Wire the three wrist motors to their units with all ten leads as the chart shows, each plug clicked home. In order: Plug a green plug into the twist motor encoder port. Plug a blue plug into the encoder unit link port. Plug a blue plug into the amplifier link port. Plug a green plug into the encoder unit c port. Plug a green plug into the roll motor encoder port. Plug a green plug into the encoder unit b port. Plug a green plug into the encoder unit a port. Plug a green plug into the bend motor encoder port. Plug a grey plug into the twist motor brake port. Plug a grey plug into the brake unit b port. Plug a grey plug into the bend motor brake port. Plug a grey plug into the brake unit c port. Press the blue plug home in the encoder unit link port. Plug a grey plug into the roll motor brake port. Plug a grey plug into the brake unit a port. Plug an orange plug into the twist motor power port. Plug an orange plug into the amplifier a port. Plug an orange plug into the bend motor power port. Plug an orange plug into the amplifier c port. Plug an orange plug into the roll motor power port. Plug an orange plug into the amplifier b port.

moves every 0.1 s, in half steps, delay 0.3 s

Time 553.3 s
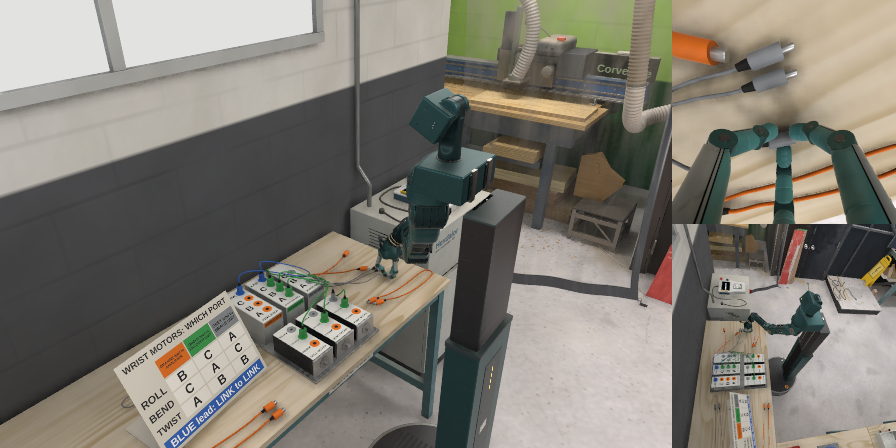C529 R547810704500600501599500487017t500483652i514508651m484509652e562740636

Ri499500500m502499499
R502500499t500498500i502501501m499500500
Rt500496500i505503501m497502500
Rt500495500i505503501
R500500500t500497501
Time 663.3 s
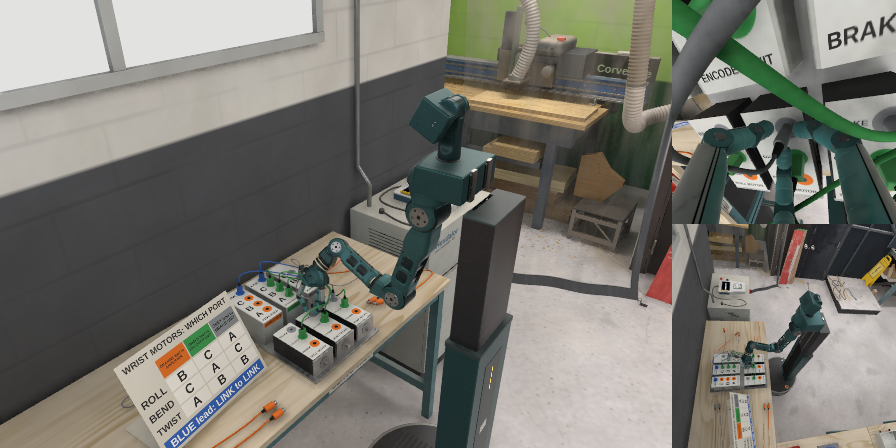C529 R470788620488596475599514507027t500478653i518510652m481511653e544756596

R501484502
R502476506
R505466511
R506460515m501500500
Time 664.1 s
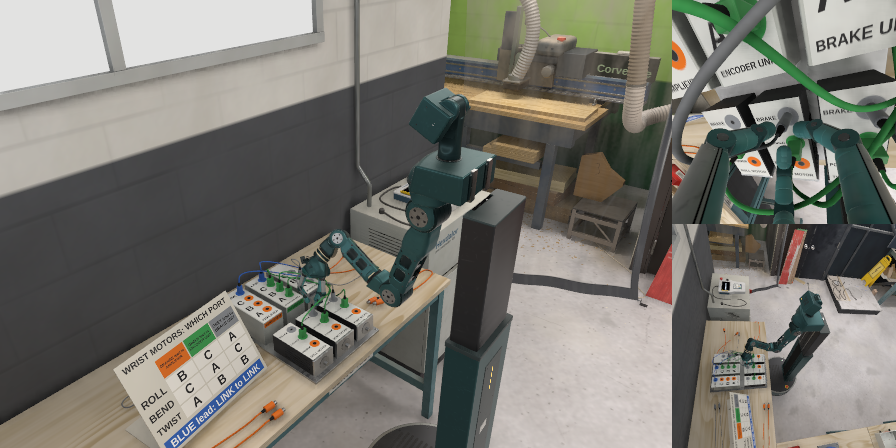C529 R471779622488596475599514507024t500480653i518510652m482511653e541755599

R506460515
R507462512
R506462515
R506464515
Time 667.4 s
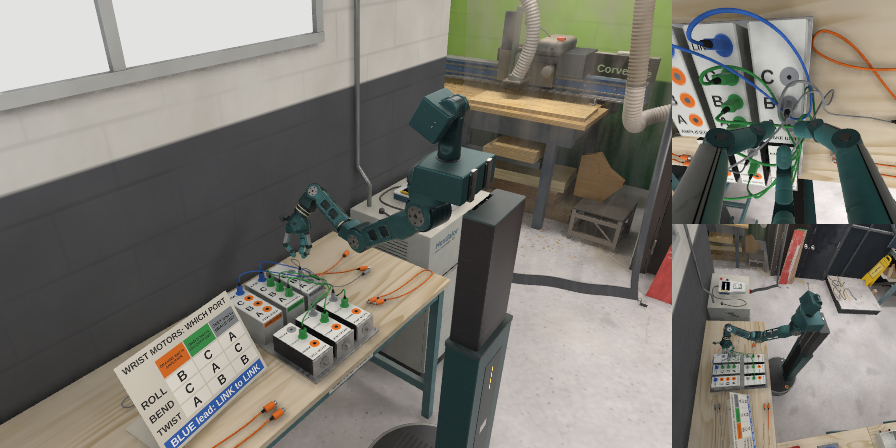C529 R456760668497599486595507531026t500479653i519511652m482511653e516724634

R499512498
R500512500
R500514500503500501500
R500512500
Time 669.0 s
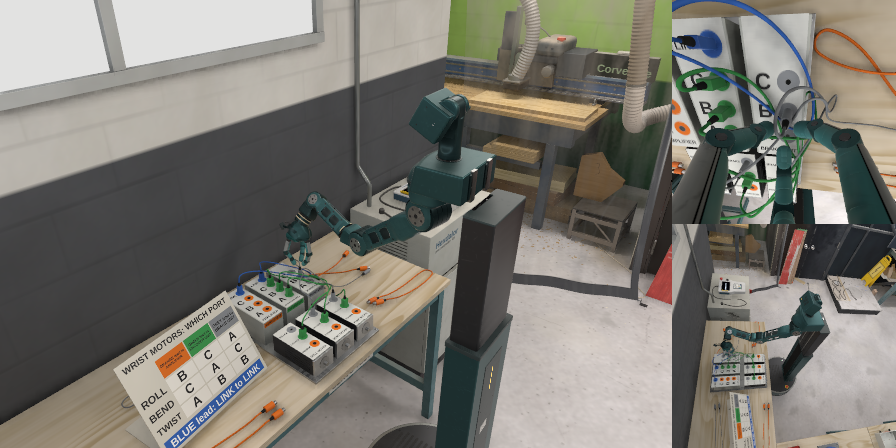C529 R456769668497599487594507532026t500479653i519511652m482511653e517727633

R500512500
R500512500
R500510500
R500510500
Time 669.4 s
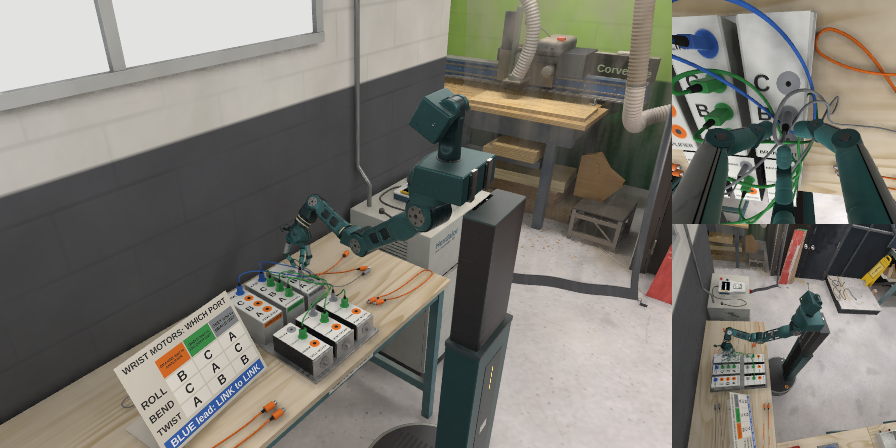C529 R456771668497599487594507532026t500479653i519511652m482511653e517727632

R500512500
R500512500
R500510500
R500510500
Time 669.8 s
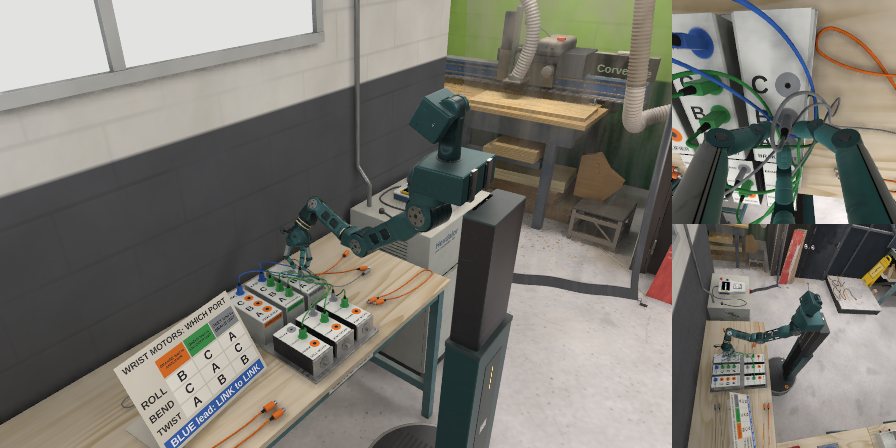C529 R456774668497599487594507532026t500479653i519511652m482511653e517728632

R500512500
R500512500
R500510500
R500510500
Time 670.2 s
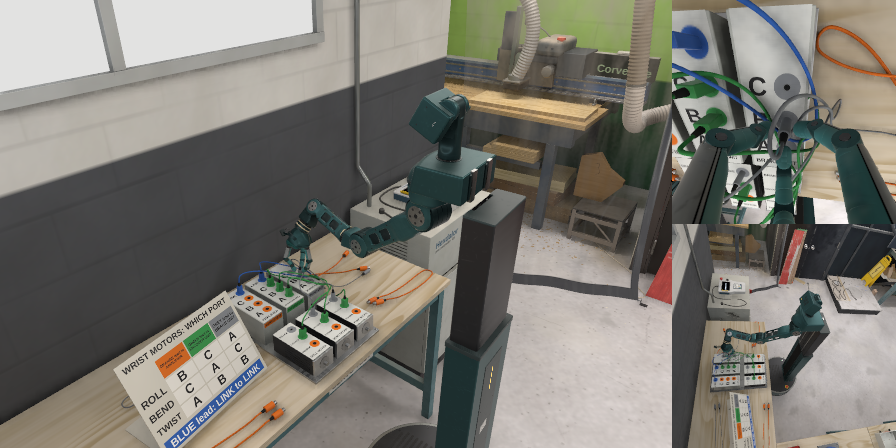C529 R456776668497599487594507532026t500479653i519511652m482511653e518728632

hold
hold
hold
hold
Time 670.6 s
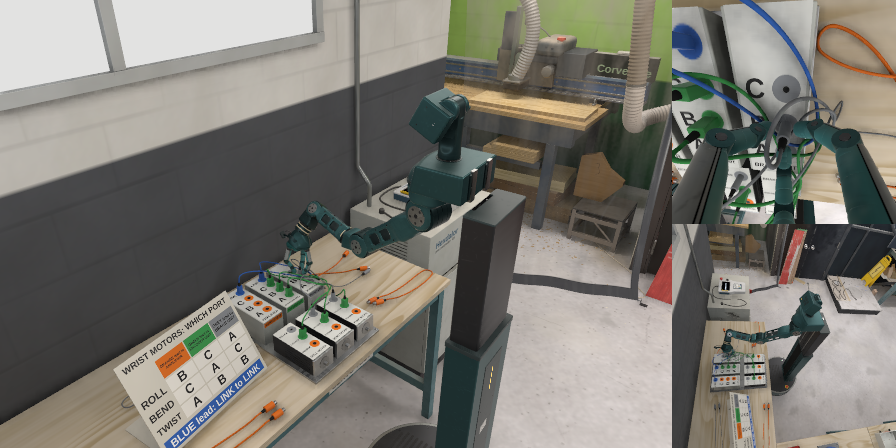C529 R456779668497599487594507532026t500479653i519511652m482511653e518728632

Rt500506500i496498500m504497500
hold
Rt500506500i496498500m505497500
Rt500506500i496498500m505497500
Rt500506500i496498500m505497500
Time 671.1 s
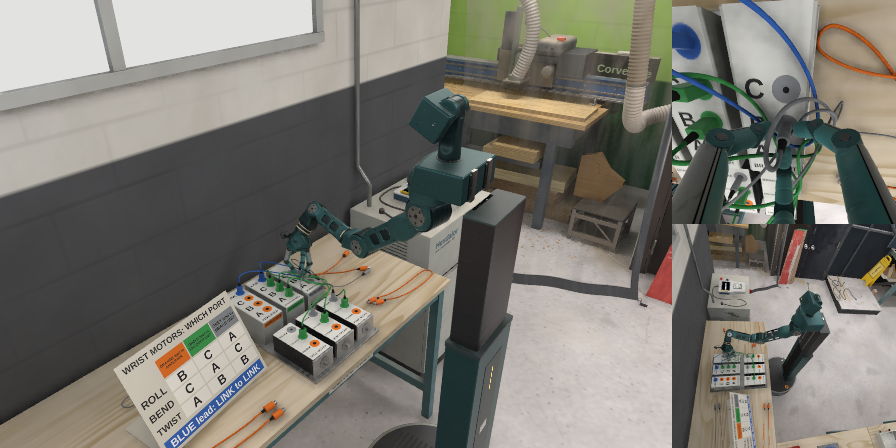C529 R456779668497599487594507532024t500480653i518510652m482510653e518728632

Rt500500499i496498500m501500499
Ri496497500m500500499
Rt500507497i495497497m508496496
Rt500515494i487493492m516491492
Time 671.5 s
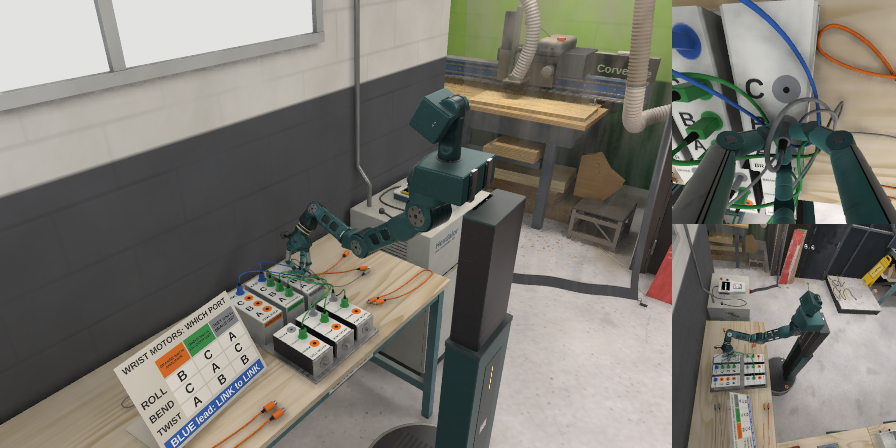C529 R456779668497599487594507532013t500486654i513508653m487508653e518728632

Rt500518492i483490488m521488488
Ri484491489m519489488
Rt500515493i486492491m518490490
Rt500514493
hold
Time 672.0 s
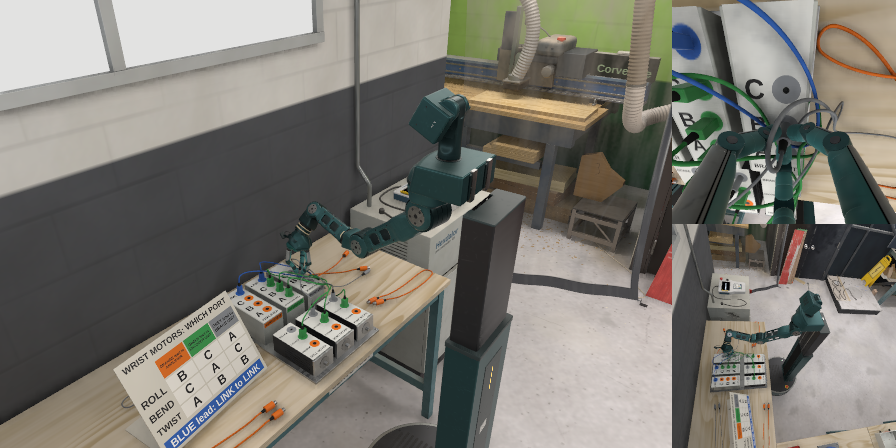C529 R456779668497599487594507532009t500488653i511506652m488507653e518728632

Ri487492492m517490490
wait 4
R500498500
hold
R500496500
hold
R500494500t500515493i485491491m519489489
hold
hold
hold
Rt500514493i486492492m517490490
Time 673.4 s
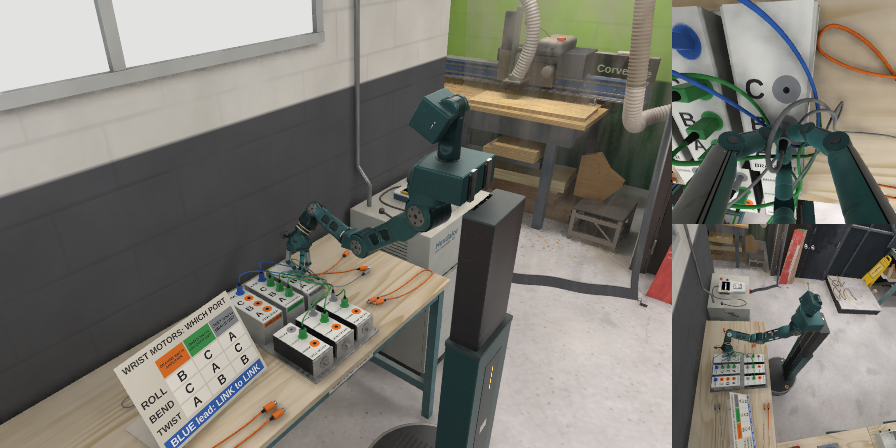C529 R456779668497599487594507532009t500488653i511506652m487507653e518728632

Rt500513493i487493492
Rm516491491
Rt500512494i488493493
Rm515491491
Ri489493493
hold
R502494499
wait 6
R502496499
R502498499
R502500499
R500502500
R500504500
hold
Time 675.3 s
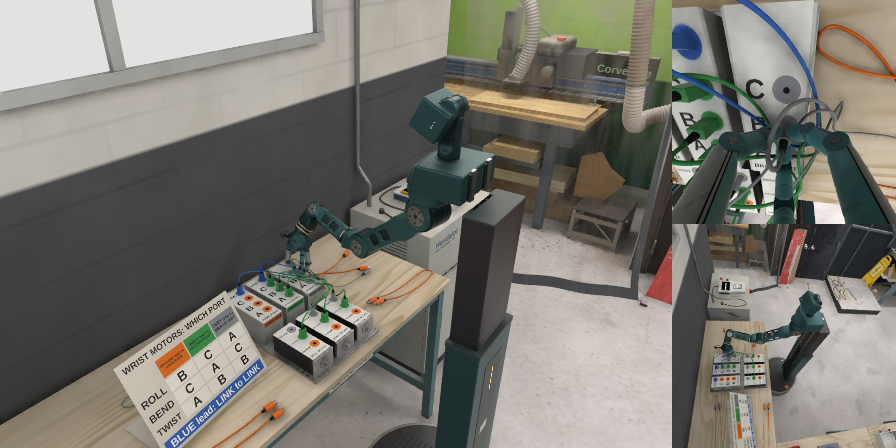C529 R456779668497599487594507532010t500488653i511506652m487507653e518728632

R502506499
R502508499
R502510499
R502512499
R502514499
R502514499t500513494i488493493m516490491
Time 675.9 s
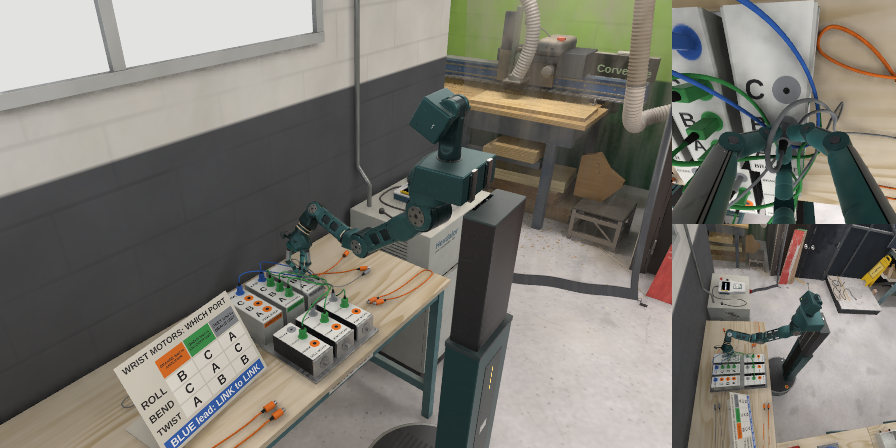C529 R456779668497599487594507532009t500488653i511506652m487507653e518728632

hold
Rt500513493
hold
hold
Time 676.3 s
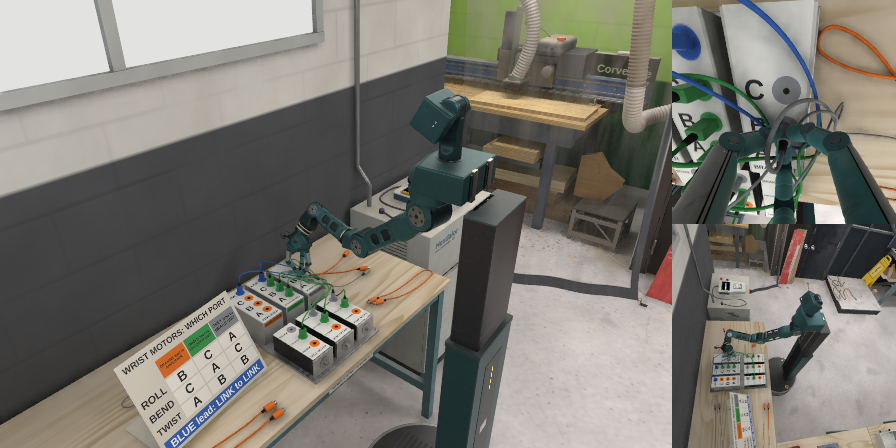C529 R456779668496599487594508532009t500488653i511506652m487507653e518728632

Ri487493492m517490490
Rt500514493i486492492m518490490
hold
Ri486492491m518489489
hold
R501510497
R501508497
R501506497
R501504497
Rt500509495i491495494m513492492
Rt500499498i500500499m503498497
Rt500492500i506504501m496503500
Rt500491500i507504501m494503500
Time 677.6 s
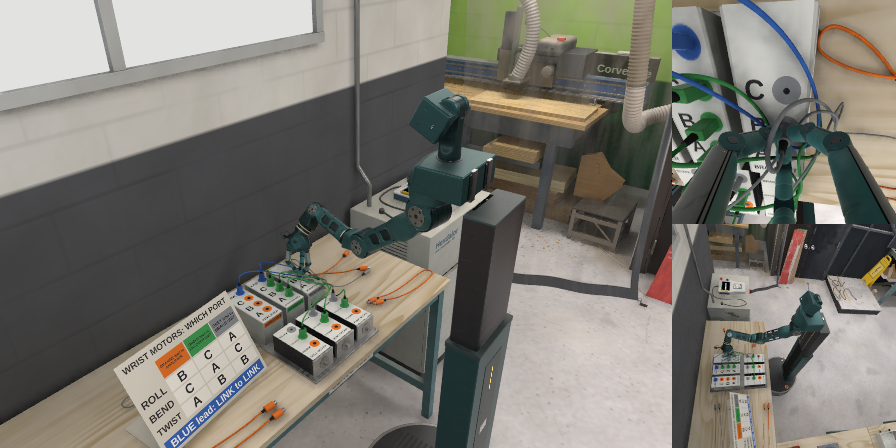C529 R456779668497599487594507532009t500488653i511506651m487507653e518728632

Rt500492500i507504501m494503500
Rt500497500i503502501m497502500
hold
Rt500501500
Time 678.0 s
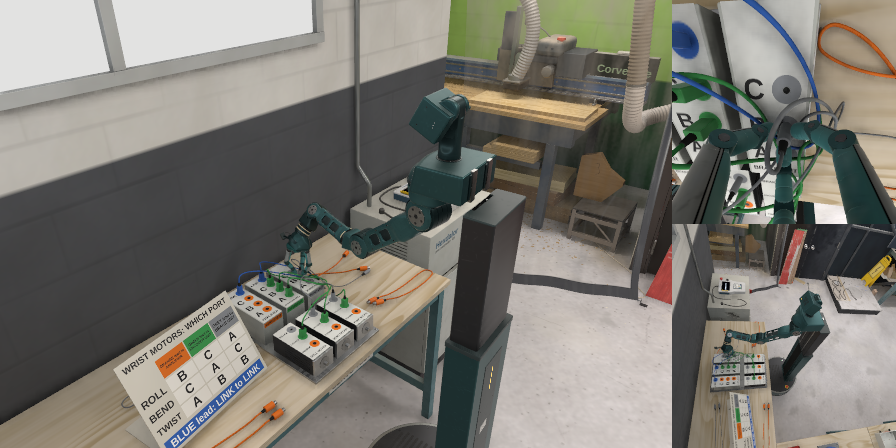C529 R456780668497599487594507532022t500480652i516509652m484509652e518729631

hold
R500498500t500499500
R500492500t500499500
R498486501
R498482501
R500480500
R503472501
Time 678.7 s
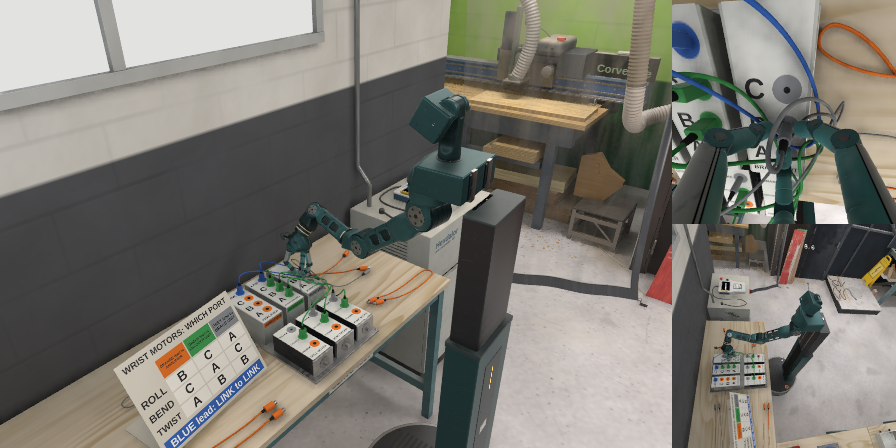C529 R456779668497599487594507532026t500478652i519511653m482510652e518729631

R503462503
R502458504
R501458502
R503458501500500500500
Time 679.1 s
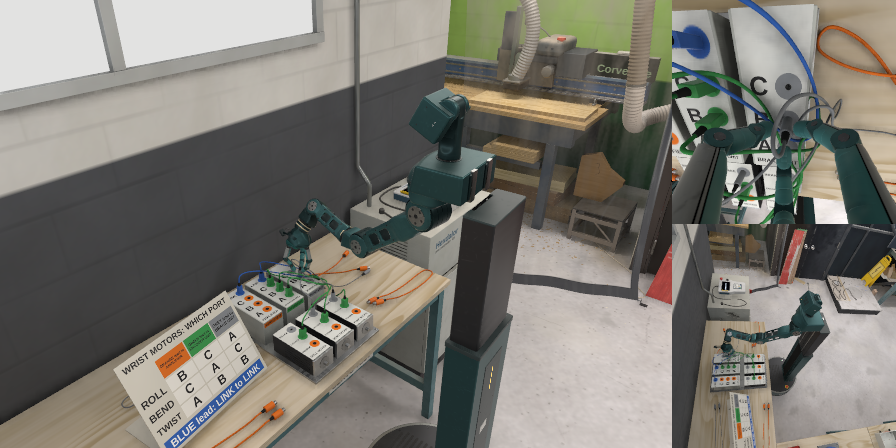C529 R456775668497599487594507532026t500478652i519511653m482510652e517728632

R503458501
R503460501
R500462500
R500476500
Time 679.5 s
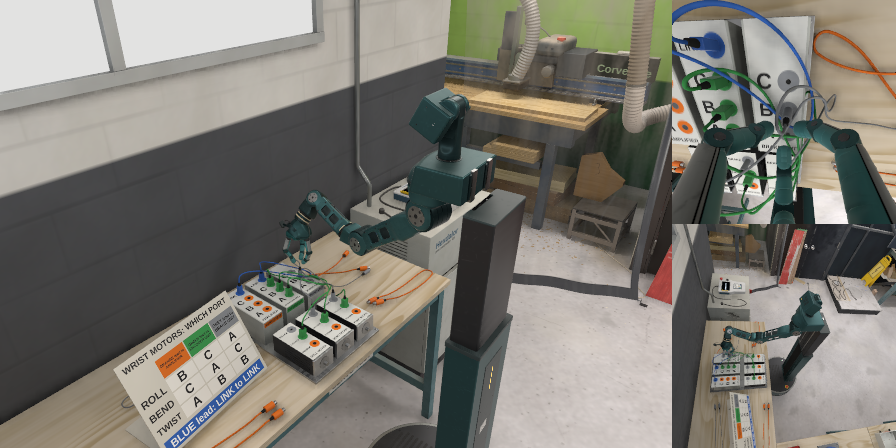C529 R456766668497599487594507532026t500478652i519511653m482510652e517726633

hold
hold
hold
R502482504502502499500t500501500
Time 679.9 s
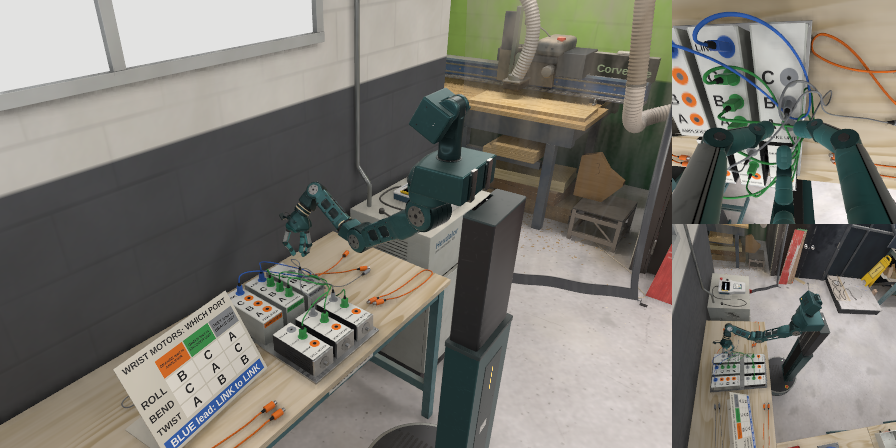C529 R456758668497599487594507532026t500478652i519511653m482510652e516724634

R505464511506506500500
R513456525512514497500
R522464536517520495500
R532488545521522493500
R541516546521520489500
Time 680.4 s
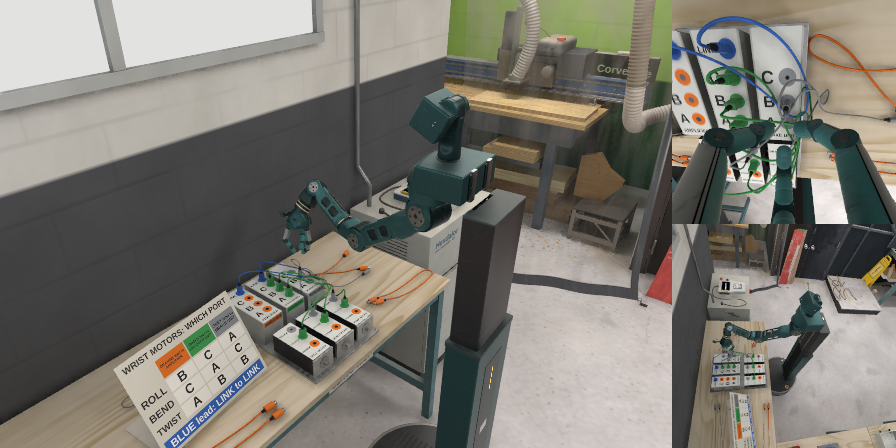C529 R457755669497599489595506531026t500479652i519511653m482510652e516724635

R547536545521518487500
R548548543521518487500
R548552538521518487500
R549554536520516485500
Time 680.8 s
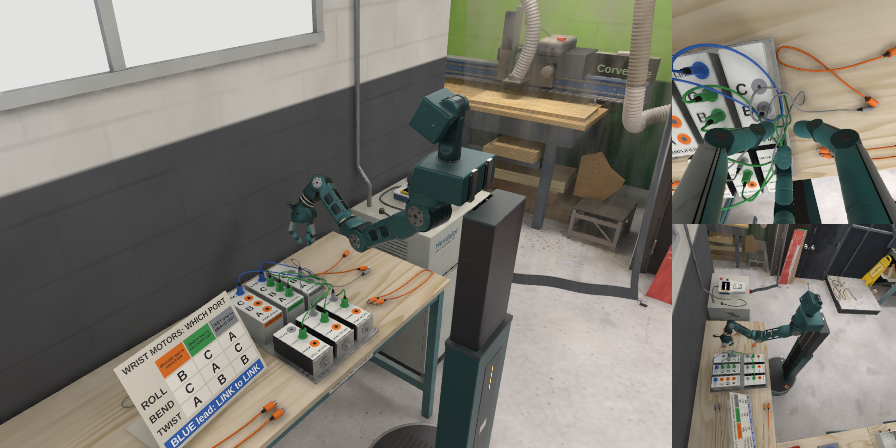C529 R463752679501600503599498517026t500479652i518511653m482510652e517725635

R549552534520514485500
R549552534521514487500
R548552532521514487500
R550554531521512487500
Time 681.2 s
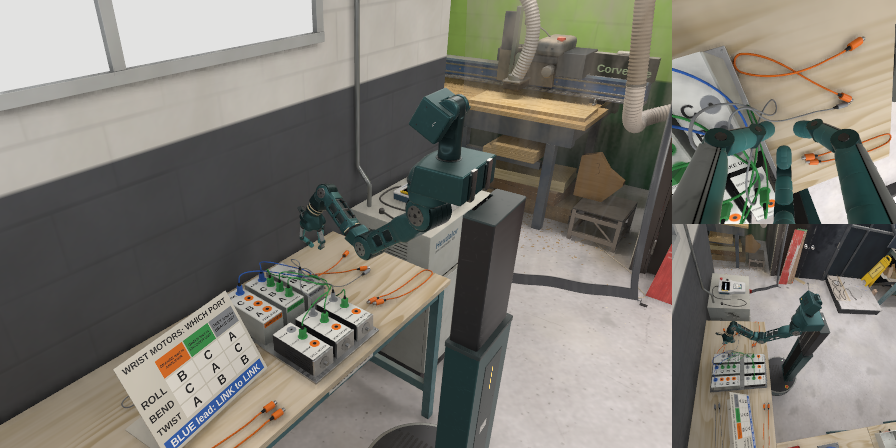C529 R474762688512598517599487503026t500479652i518511653m482510652e522731632

R553556528521512487500
R556556526521512487500
R558554526521510487500
R560552525521508487500
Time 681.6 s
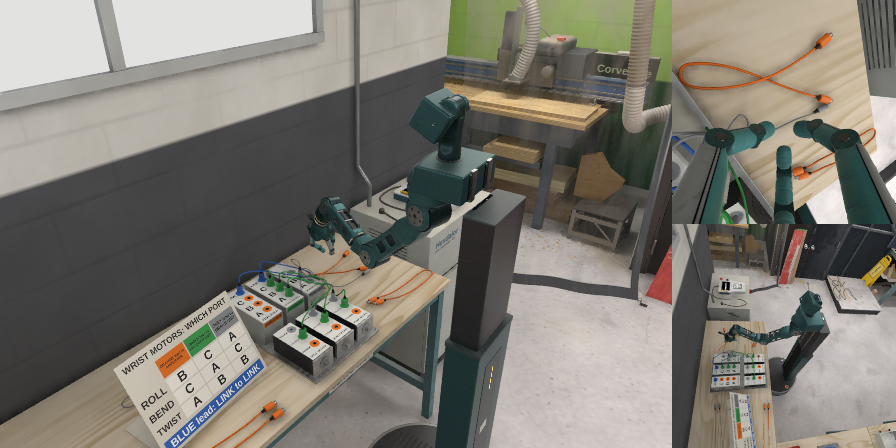C529 R485774695523593529597479491026t500479652i518511653m482510652e526737627

R559554523521508487500
R558554524521508489500
R559552523523508488500
R563550521523506488500
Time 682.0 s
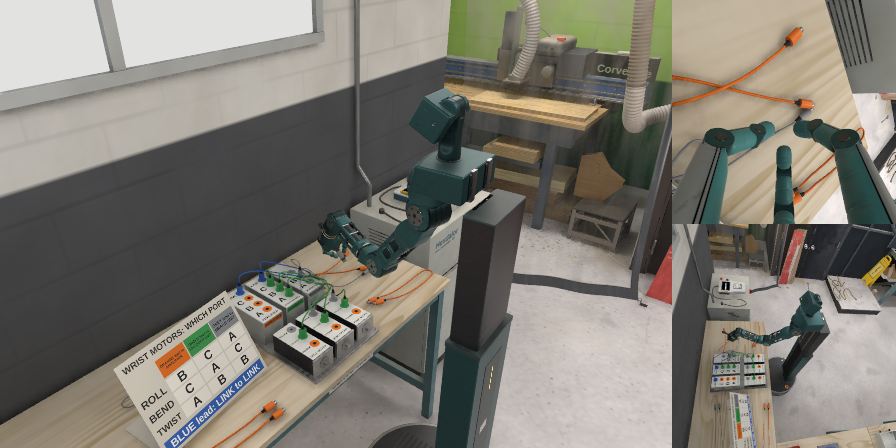C529 R497785701534585540594472479026t500479652i518511653m482510652e532743622

R564550519521504489500
R560546519520504490500
R544534512516502491500
R528522506511500495500
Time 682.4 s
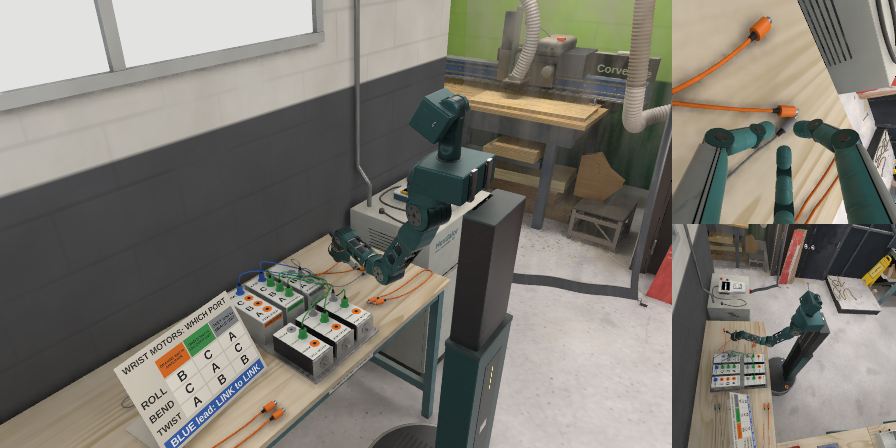C529 R510796707544575550590468469026t500479652i518511653m482510652e538748617

hold
R504502500
R500500500
hold
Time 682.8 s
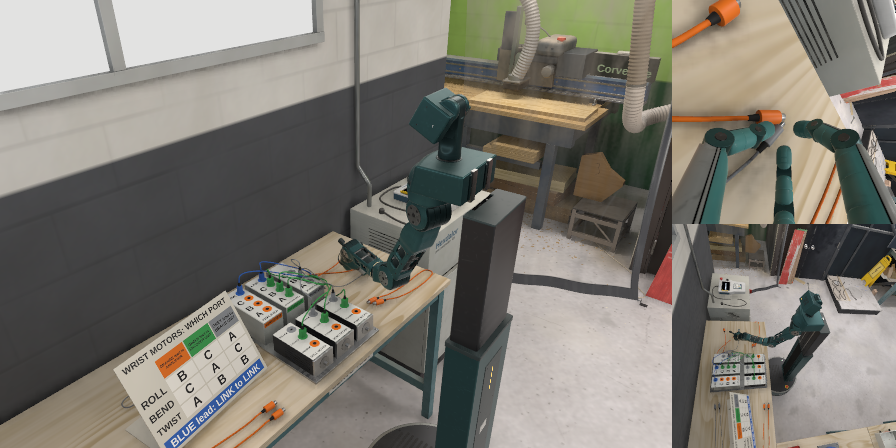C529 R520803710549566557587467464026t500479652i518511653m482510652e541750614

hold
hold
Rt500501500i497498499m502499500
R497504499t500505499i493496497m506497498
R497508497t500501500i498499499m501499500
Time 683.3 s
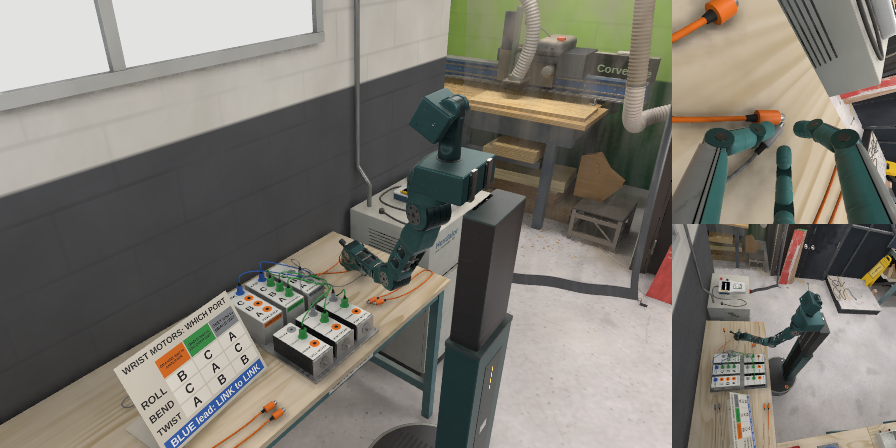C529 R521804710549565558587467464026t500479652i518511653m482510652e542750614

R498508496498500501500i501501500
R500508496
R500508496498498501500i502501501
R498508496
R500506500
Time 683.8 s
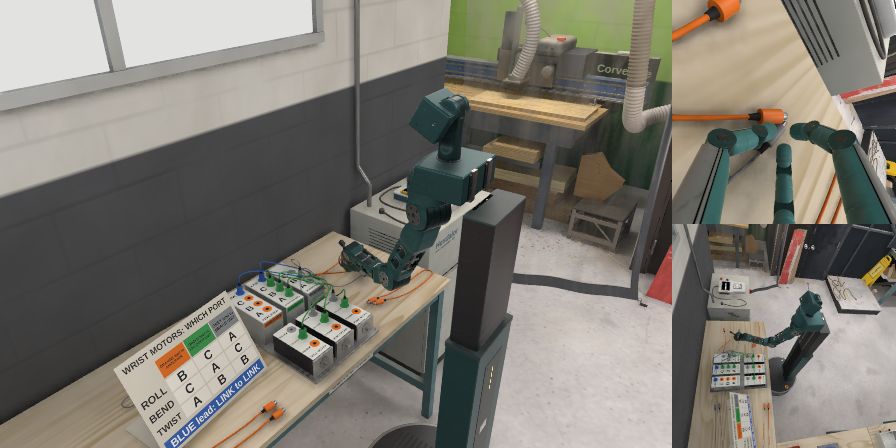C529 R520805709548566558587467464020t500481652i515509651m484509652e542750614

R501504502
R502504504
R501504502
R500504500
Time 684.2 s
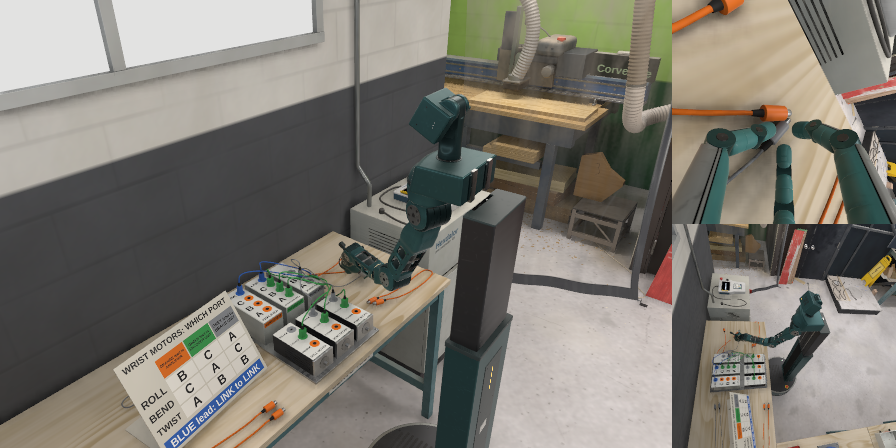C529 R520806709548566557588467465022t500480652i517510652m484510652e542750614

hold
hold
R500500500
hold
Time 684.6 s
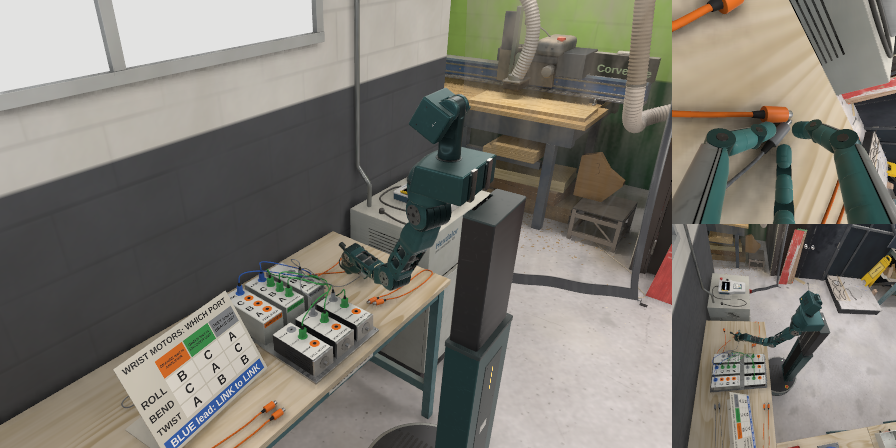C529 R520807709548566557588467465022t500480652i517510652m484510652e542750614

hold
hold
R503502501
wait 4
R500502500
hold
R500502500
R500502500
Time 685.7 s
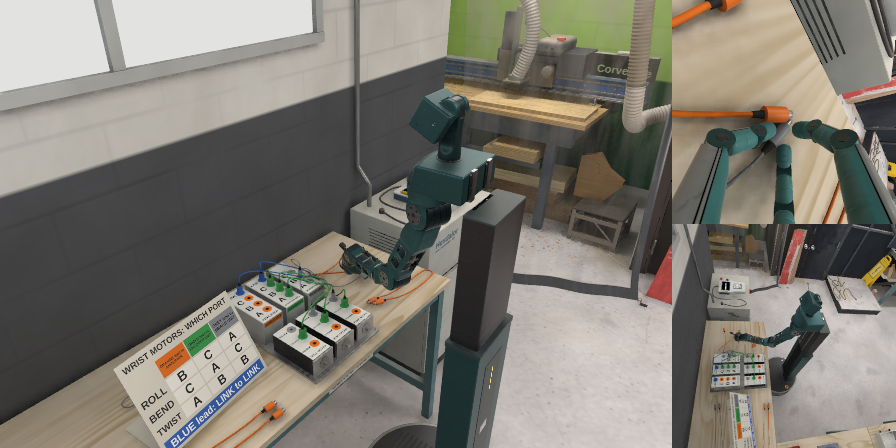C529 R521808709548566557588467465022t500480652i517510652m484510652e542750614

R500504500
hold
R498502501
R498502501
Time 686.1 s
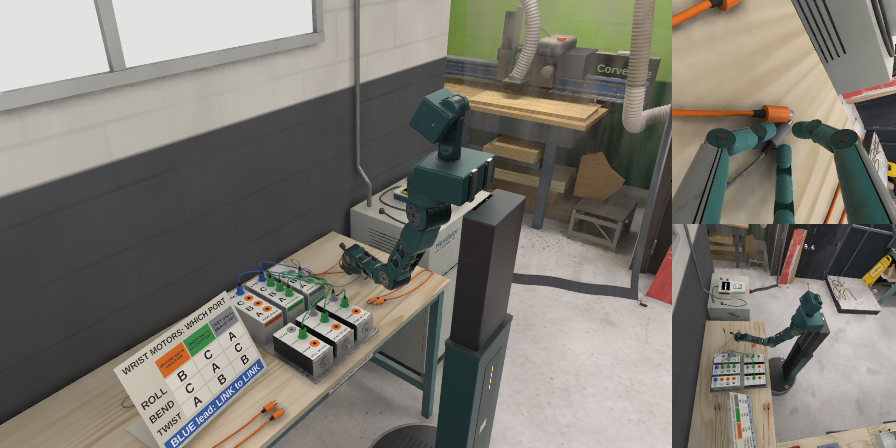C529 R521808709548566557588467465022t500480652i517510652m484510652e542750614

R500502500
R502502499
R502504499
R500504500
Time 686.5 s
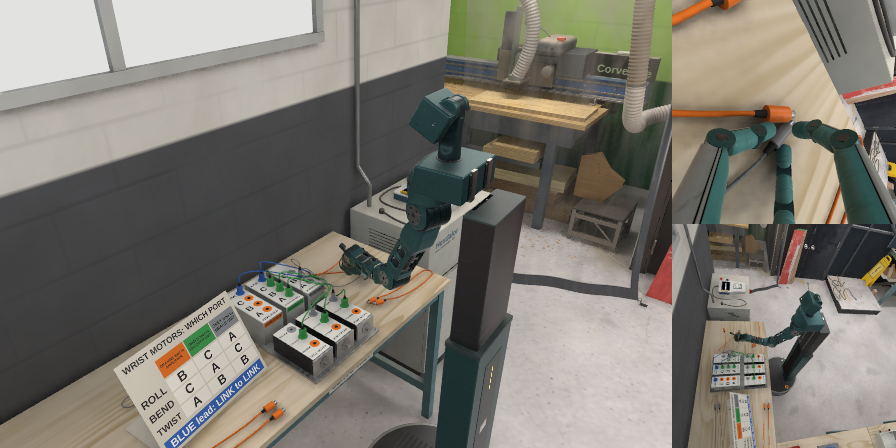C529 R521809709548566557588467465022t500480652i517510652m484510652e541750615

hold
R499504498501498502500
hold
R500500500500500500500m499501501
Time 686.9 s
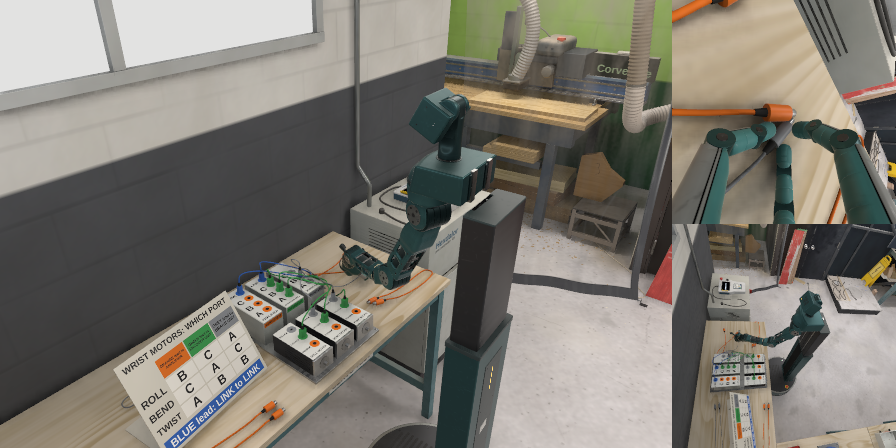C529 R521809709548566557588467465022t500480652i517510652m484509652e541750615

Rm498501501
hold
Rm498501501
hold
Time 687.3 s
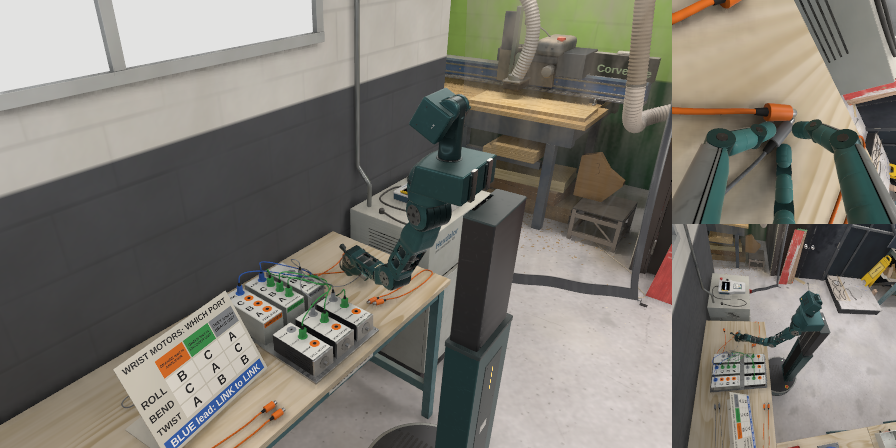C529 R521809709547567558588468466022t500480652i517510652m484509652e542750614

Rm498501501
hold
hold
R502504499m497501501
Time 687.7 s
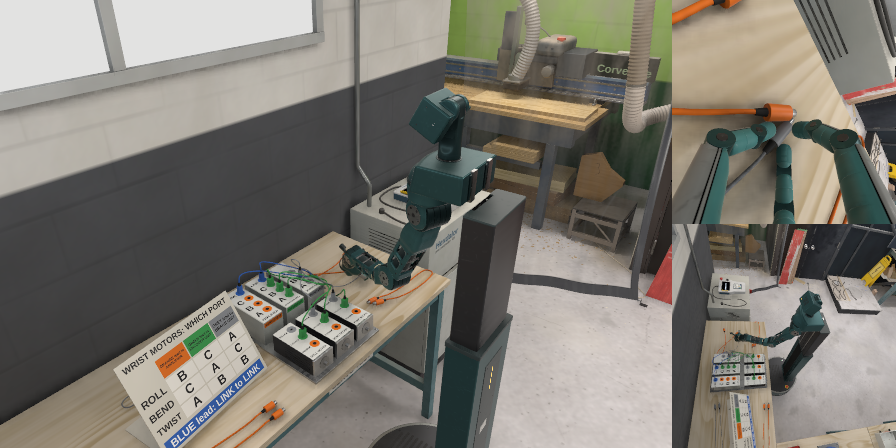C529 R521809709547566558588467466022t500480652i517510652m484509652e542750614

hold
R500504500498500501500
R500504500t500501500i499499500m499501501
Rt500504500i496498500m502499501
R502506499m503498500
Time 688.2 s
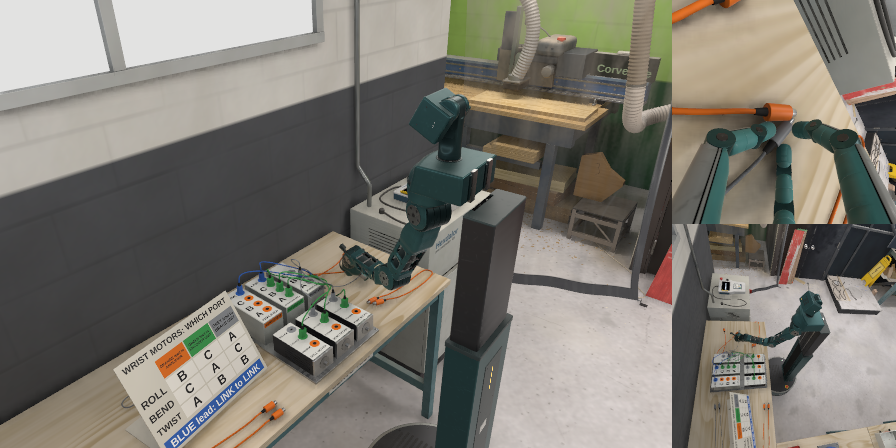C529 R521809709547566558588467466022t500480652i517510652m484509652e542750614

Rt500503499i496498498m503498499
Rt500505497i493496496m507496496
Rt500508496i490494494m510494494
hold
